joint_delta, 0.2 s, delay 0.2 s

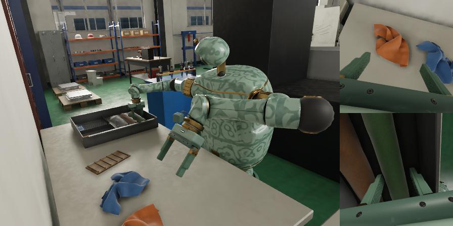R joints 123 112 -110 85 -130 106 30, 276 -689 25, 0 0 -100, -100 -3 0, 54. L joints 129 56 -106 129 89 -88 -76, 552 225 196, 67 0 -75, 0 -100 0, 105. Torso joints 212. Base. Camera 849 753 570, -48 -82 -32, -85 52 -7

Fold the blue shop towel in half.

R480500538508491529489500 B500500500
